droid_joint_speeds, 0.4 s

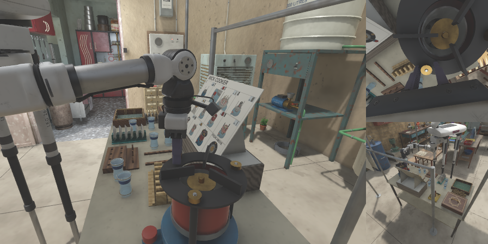R joints 49 95 -83 96 -84 96 -144, 768 -7 224, 0 0 -100, 20 -98 0, 34. Torso joints 687. Base. Camera 885 -407 471, -24 91 -35, 97 26 2

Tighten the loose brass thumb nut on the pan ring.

[0.01, 0.00, 0.00, 0.00, 0.00, 0.00, -0.03, 1.00, 0.000, 0.000, 0.000, 0.000]
